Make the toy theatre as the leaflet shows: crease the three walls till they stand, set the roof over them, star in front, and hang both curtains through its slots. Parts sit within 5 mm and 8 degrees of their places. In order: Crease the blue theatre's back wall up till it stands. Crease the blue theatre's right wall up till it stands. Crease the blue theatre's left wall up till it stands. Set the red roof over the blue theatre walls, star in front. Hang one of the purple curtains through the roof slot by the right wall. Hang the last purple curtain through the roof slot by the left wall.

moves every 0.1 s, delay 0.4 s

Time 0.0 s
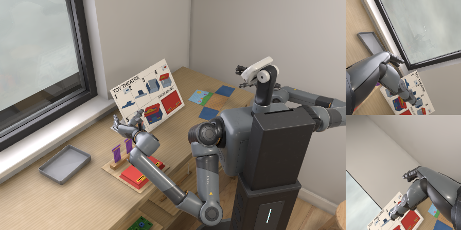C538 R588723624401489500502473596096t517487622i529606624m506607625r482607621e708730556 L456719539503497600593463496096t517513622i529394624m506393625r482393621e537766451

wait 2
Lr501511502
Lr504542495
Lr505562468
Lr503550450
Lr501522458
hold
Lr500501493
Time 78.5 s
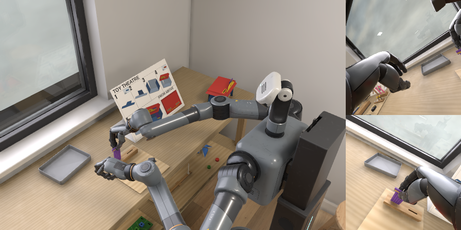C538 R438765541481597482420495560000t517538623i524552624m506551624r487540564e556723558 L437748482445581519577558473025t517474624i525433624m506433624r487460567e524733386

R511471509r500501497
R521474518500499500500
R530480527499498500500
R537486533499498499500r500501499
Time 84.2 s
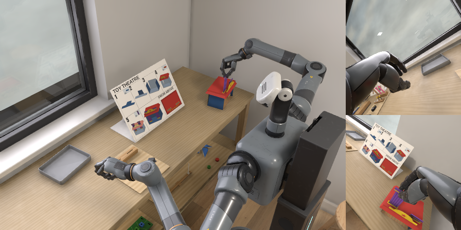C538 R577741660483597482408491538000t517538623i524553624m506550624r487542557e666699594 L437748482445581519577558473025t517474624i525433624m506433624r487460567e524733386

R500523500e499501501
R500527500
R500527500
R500528499
R500523500
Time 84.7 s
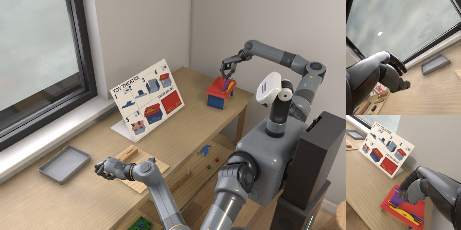C538 R577745660483597482408491538000t517538623i524553624m506550624r487542557e666700594 L437748482445581519577558473025t517474624i525433624m506433624r487460567e524733386

R500518500
R500511500
R500507499t503521491i499491496m500488493
R500503500t501507498i500497499m500496498
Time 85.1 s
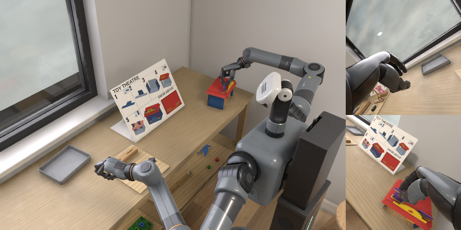C538 R577756660483597482408491538000t517538623i524553624m506550624r487542557e665702595 L437748482445581519577558473025t517474624i525433624m506433624r487460567e524733386

Rt500499500i500501500m500501500
Rt500499500i500501500
Rt500499500i500501500m500502500
Rt500498500i500502500m500502500
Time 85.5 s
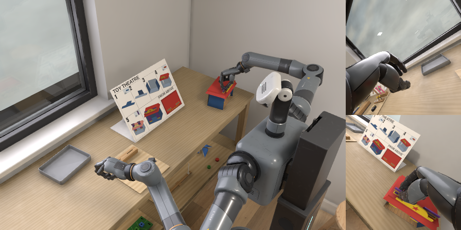C538 R577762660483597482408491538000t517538623i524553624m506550624r487542557e665703595 L437748482445581519577558473025t517474624i525433624m506433624r487460567e524733386

Rt500497500i500503500m500503500
Rt500496500
Rt500498500
hold
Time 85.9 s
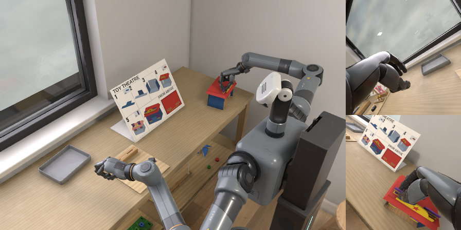C538 R577762660483597482408491538001t517536623i524555624m506552625r487542557e665704595 L437748482445581519577558473025t517474624i525433624m506433624r487460567e524733386

hold
R500497500
R500493500
R500483500i500501500m500503500r500499502
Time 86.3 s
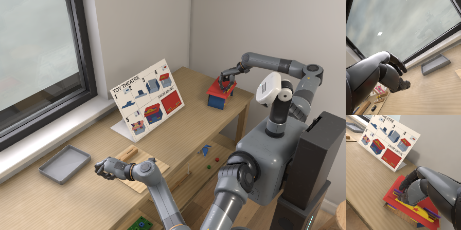C538 R577762660483597482408491538007t517533623i524558624m506555625r487542557e665704595 L437748482445581519577558473025t517474624i525433624m506433624r487460567e524733386

R502474502t500499500i500504500m500507500r500499505
R508469512504501503500t500493500i501509500m500512500r500498506
R514468524508503505500t500487500i501514500m500515500r500499506
R519471533510505506500t500488500i501513500m500513500r500500505
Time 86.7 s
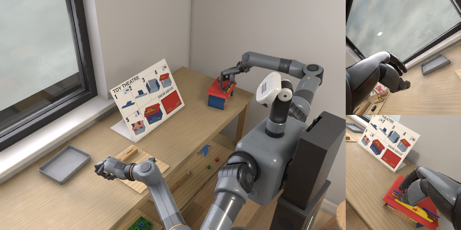C538 R577761660483597482408491539007t517533623i524558624m506555625r487542557e665703595 L437748482445581519577558473025t517474624i525433624m506433624r487460567e524733386

R520476536511505507500r500500503
R518482531510504506500m500503500
R513488522507503504500r500500501
R507493511504501502500
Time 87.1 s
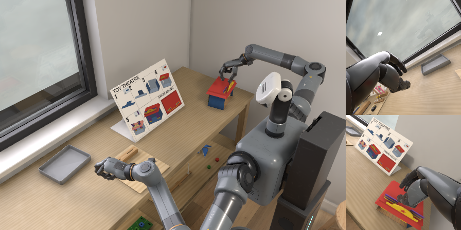C538 R580749666479597488409485540024t517526623i525567624m506568625r487540563e666700594 L437748482445581519577558473025t517474624i525433624m506433624r487460567e524733386

R502498503502500501500
R500500500
hold
hold
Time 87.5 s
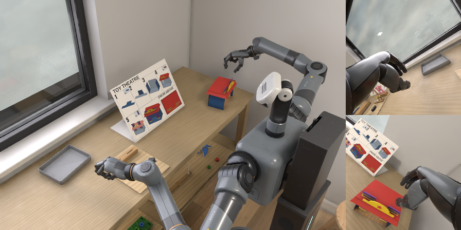C538 R587740679471596503414472542039t517519623i526575624m506575625r487540566e667699593 L437748482445581519577558473025t517474624i525433624m506433624r487460567e524733386

hold
hold
R499500499
hold
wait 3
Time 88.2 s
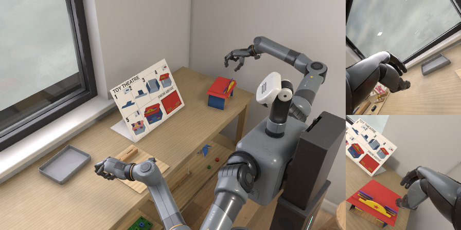C538 R588740680470595504414471542040t517519623i526575624m506575625r487540567e667699593 L437748482445581519577558473025t517474624i525433624m506433624r487460567e524733386

hold
hold
hold
hold
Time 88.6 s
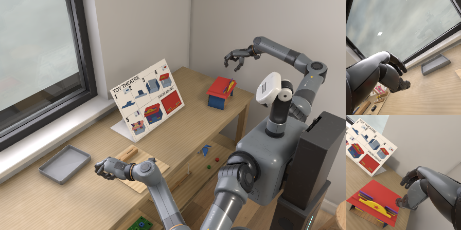C538 R587740680470595504414471541040t517519623i526575624m506575625r487540567e667699593 L437748482445581519577558473025t517474624i525433624m506433624r487460567e524733386

hold
hold
hold
hold
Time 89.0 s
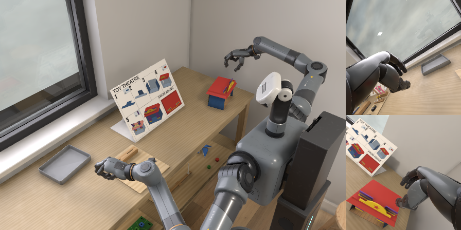C538 R587740680470595504414471541040t517519623i526575624m506575625r487540567e667699593 L437748482445581519577558473025t517474624i525433624m506433624r487460567e524733386

done
